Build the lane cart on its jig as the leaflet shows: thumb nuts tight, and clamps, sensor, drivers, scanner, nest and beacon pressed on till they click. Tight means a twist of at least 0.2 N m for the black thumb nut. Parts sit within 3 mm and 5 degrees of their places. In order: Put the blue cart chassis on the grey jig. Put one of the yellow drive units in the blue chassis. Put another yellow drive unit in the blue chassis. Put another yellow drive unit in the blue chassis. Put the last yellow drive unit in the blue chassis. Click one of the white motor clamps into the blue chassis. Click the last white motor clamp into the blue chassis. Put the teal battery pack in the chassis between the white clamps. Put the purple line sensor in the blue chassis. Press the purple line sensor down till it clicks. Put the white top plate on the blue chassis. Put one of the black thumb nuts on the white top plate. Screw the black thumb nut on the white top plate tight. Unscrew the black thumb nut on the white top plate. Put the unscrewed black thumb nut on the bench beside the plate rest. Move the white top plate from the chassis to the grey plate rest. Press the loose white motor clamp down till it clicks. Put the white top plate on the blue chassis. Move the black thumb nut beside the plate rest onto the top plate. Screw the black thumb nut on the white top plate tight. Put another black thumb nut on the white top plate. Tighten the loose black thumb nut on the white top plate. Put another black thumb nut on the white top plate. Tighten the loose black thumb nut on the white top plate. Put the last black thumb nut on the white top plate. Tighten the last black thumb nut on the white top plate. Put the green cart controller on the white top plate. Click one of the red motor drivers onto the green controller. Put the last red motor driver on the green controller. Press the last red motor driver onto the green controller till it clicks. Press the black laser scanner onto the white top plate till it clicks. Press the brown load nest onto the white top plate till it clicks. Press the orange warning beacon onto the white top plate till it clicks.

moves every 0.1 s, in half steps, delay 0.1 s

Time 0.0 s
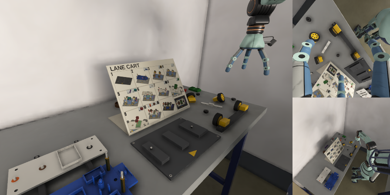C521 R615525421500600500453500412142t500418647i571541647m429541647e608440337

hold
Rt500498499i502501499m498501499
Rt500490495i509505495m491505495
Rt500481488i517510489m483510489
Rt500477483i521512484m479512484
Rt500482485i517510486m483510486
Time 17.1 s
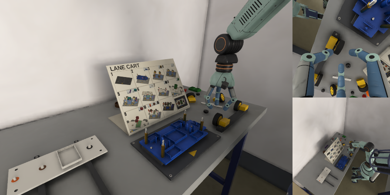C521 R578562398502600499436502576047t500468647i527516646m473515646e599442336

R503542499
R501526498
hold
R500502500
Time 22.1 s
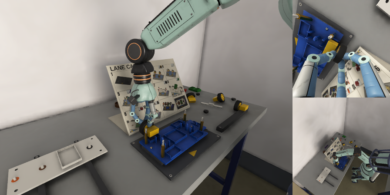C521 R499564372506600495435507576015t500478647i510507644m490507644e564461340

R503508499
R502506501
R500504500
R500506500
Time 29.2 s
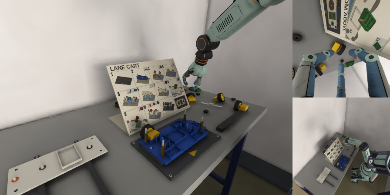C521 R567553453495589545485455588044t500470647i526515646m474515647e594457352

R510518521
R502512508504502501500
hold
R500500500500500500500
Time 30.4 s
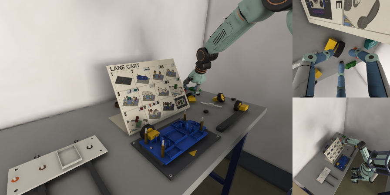C521 R570565465495587549489451587044t500470647i526515646m474515647e593464362

R500524512
hold
R500502500
R500500500
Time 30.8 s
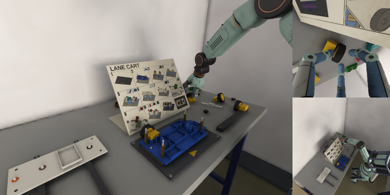C521 R570570467495587549489451587044t500470647i526515646m474515647e592468367

hold
Rt500511500i491495500m509495500
Ri489493501m512493500
Ri489493500
hold
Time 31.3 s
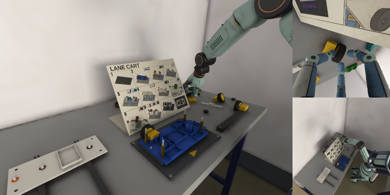C521 R570570467495587549489451586030t500478647i520512647m480512647e592468367

Rt500505499i492495499m506496499
Rt500507498i491494498m508494499
Rt500509496i490493497m509493498
Rt500511495i492492496m508492497
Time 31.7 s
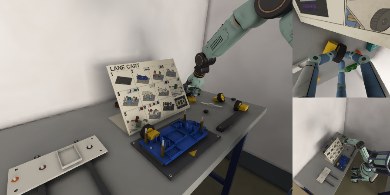C521 R570570467495587549489451586019t500479648i513509648m487509648e592468367

Rt500513493i495492495m505492495
Rt500514492i499492495m501492495
hold
R500500500
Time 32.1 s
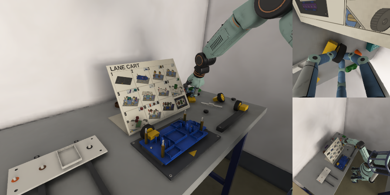C521 R570570467495587549489451586016t500479646i510508646m489508646e592468367

hold
R500496500
R500470500
R500440500
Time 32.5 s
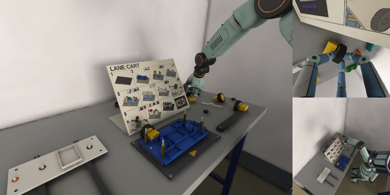C521 R570570467495587549489451586016t500479646i510508645m489508645e592468367

R500412500
R499402497498500499500
R494420484497498498500
R487452465493494496500
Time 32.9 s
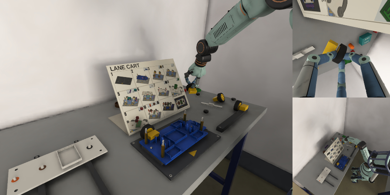C521 R570553467495587549489451587016t500479646i510508645m489508645e594462360

R475478436487488491500
R466492406482482488500
R458498389479478489500
R457498383477478487500
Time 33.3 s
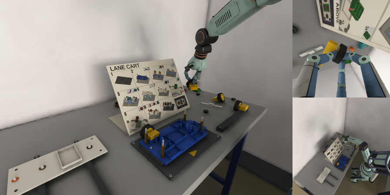C521 R565546453496591541479460589016t500479646i510508645m489508645e594457352

R454500384474478488500
R450500386474478488500
R437500392475476491500
R424500397474474492500
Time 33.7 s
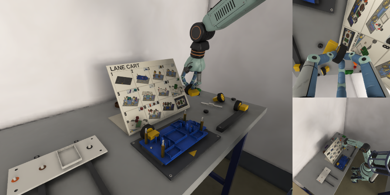C521 R555546428500597524461477589016t500479646i510508645m489508645e594453342

R417502405474476492500
R411502410473476494500
R417502419476478496500
R428506431479482498500
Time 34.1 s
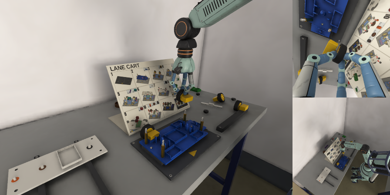C521 R538546406502600507444496583016t500479646i510508645m489508645e589454339

R451528451484486499500
R473550475491492499500
R489566491
R497568498
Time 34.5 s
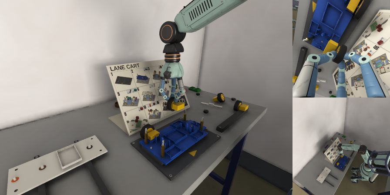C521 R527552395504600496436506577016t500479646i510508645m489508645e583457341

R500554500
R501532498
R500512500
hold
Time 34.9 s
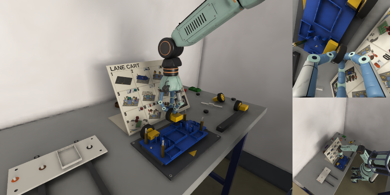C521 R526563394504600496436506576016t500479646i510508645m489508645e579460344

R500500500
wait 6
R500502500
R501506498
R502510497503498499500
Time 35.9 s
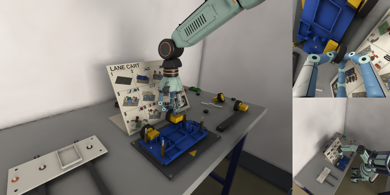C521 R526564394504600496436506576016t500479646i510508645m489508645e579460344

R502508497
R501504498
R502504501
R502506501
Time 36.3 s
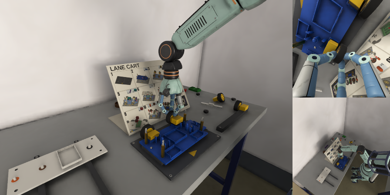C521 R527566394504600497435505576016t500479646i510508645m489508645e579460344

R500506500
R501506498
R501506498
R501508498
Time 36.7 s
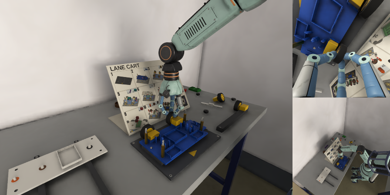C521 R527567394504600497435505576016t500479646i510508645m489508645e579461344

R500510500
R500512500
R500508500
R500500500
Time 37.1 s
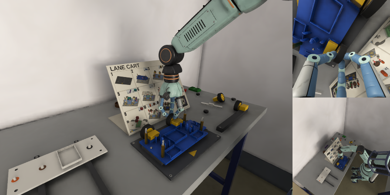C521 R527569394504600497435505576015t500479646i510508645m489508645e578461345

hold
R500500500
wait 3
Rt500501501i503499502m498500502
Ri501500501m499500501
R500500500t500500499i500500499m500500499
Rt500499499i502501499m498500499
Rt500496499i504501500m496501500
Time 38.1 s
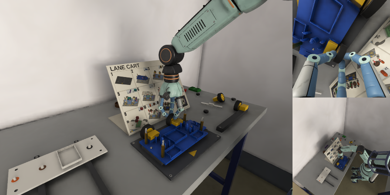C521 R527569394504600497435505576018t500478647i511509645m489509646e578461345

Rt500488500i515507501m485507501
Rt500488500i515506501m484507501
Rt500495500i511505501m489505500
Rm495502500
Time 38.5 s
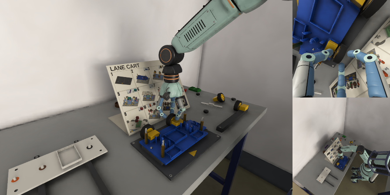C521 R527569394504600497435505576044t500466646i524515646m475515646e578461345

hold
Ri502500500
hold
R500498500
R500496500
R500494500
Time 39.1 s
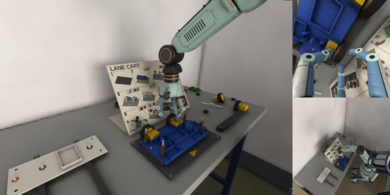C521 R527569394504600497435505576048t500468646i528516646m473516646e578461345

R499476502
R501448503
R519440510502500501500
R545446520
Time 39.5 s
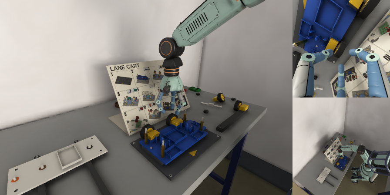C521 R527561394504600498435504576048t500468646i528516646m473516646e580459343

R575464532
R600486544500502500500
R617496551502502501500
R620498550
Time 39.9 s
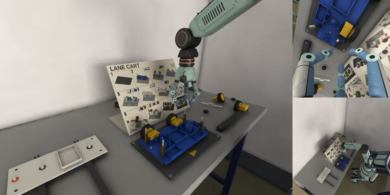C521 R546555402503600498436503577048t500468646i528516646m473516646e589454341

R619500549
R619502549
R623502550502500501500
R622500551
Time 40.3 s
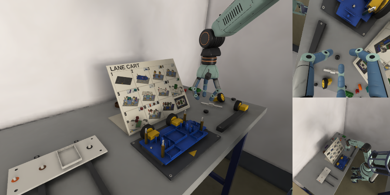C521 R572555413502600499436502577048t500468646i528516646m473516646e596452341

R622500551
R624500552501500498500
R622500551
R620500550503500499500
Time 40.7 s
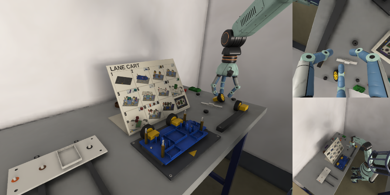C521 R598555424500600499436501577048t500468646i528516646m473516646e602452346

R607502544
R590502538
R562502526501500498500
R537500517
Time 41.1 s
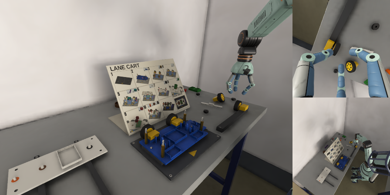C521 R620555433500600500436500577048t500468646i528516646m473516646e609455354

R518500509
hold
hold
hold
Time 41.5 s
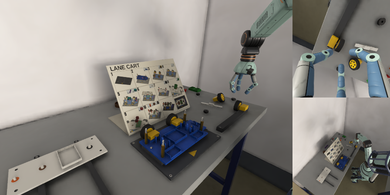C521 R623555435500600500436500577048t500468646i528516646m473516646e611456357

hold
R500524500498500499500
R499550502
R499562502498500499500
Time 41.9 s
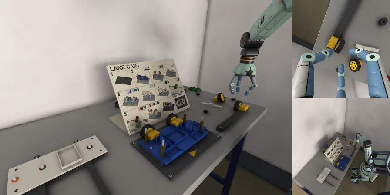C521 R623558435501600500436500577048t500468646i528516646m473516646e611456358

R499558502498500499500
R500542500
R501524498
R501510498
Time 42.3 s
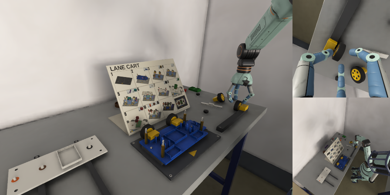C521 R623569435501600499436502577048t500468646i528516646m473516646e611460363

R500502500
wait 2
Rt500513500i489494501m511493501
R500500500
Ri488493500m512493500
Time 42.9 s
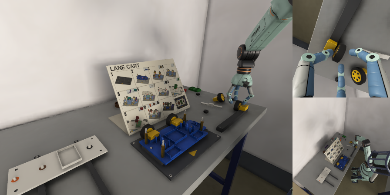C521 R623570435501600499436502577043t500471646i526515647m474515647e611460364

Rt500505500i492496499
Rt500504500i491495499m508495499
Rt500506499i489493497m509494497
Rt500508498i489491496m510492496
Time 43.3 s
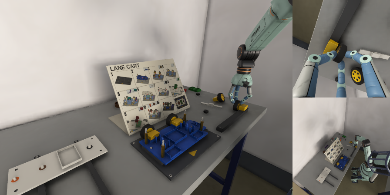C521 R623570435501600499436502577022t500479647i515510647m485510648e611460364

Rt500509497i491490496m509491495
Rt500511496i495489496m506491495
Rt500513494i499489495m503491495
hold
hold
